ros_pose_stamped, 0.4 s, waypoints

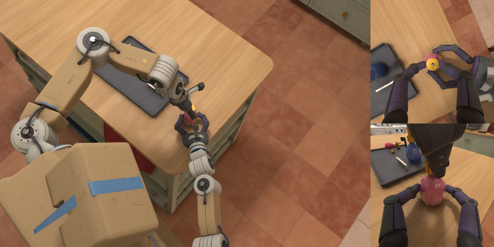R 493 182 38, 51 79 -34, 84 -55 0, 47, tips 0 -31 145, 0 33 146. L 496 187 97, 35 -11 -93, -29 -96 0, 23, tips 0 20 146, 0 -19 146. Base. Camera 44 -206 1298, 30 27 -91, 75 -66 5
right_pose: {position: {x: 0.4935, y: 0.1819, z: 0.0378}, orientation: {x: -0.720, y: -0.388, z: -0.506, w: 0.275}}
right_gripper: {position: 0.0472}
right_thumb: {thumb_x: 0.0000, thumb_y: -0.0310, thumb_z: 0.1454}
right_index: {index_x: 0.0000, index_y: 0.0329, index_z: 0.1462}
left_pose: {position: {x: 0.4955, y: 0.1873, z: 0.0966}, orientation: {x: 0.972, y: -0.142, z: 0.183, w: 0.029}}
left_gripper: {position: 0.0228}
left_thumb: {thumb_x: 0.0000, thumb_y: 0.0204, thumb_z: 0.1461}
left_index: {index_x: 0.0000, index_y: -0.0190, index_z: 0.1461}
base: {forward: 0.0000, left: 0.0000, turn_left: 0.000}

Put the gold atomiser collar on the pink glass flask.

right_pose: {position: {x: 0.4941, y: 0.1809, z: 0.0373}, orientation: {x: -0.720, y: -0.388, z: -0.505, w: 0.276}}
right_gripper: {position: 0.0327}
right_thumb: {thumb_x: 0.0000, thumb_y: -0.0149, thumb_z: 0.1409}
right_index: {index_x: 0.0000, index_y: 0.0080, index_z: 0.1393}
left_pose: {position: {x: 0.4979, y: 0.1856, z: 0.0941}, orientation: {x: 0.989, y: 0.147, z: 0.017, w: 0.011}}
left_gripper: {position: 0.0372}
left_thumb: {thumb_x: 0.0000, thumb_y: 0.0274, thumb_z: 0.1461}
left_index: {index_x: 0.0000, index_y: -0.0270, index_z: 0.1460}
base: {forward: 0.0000, left: 0.0001, turn_left: 0.000}
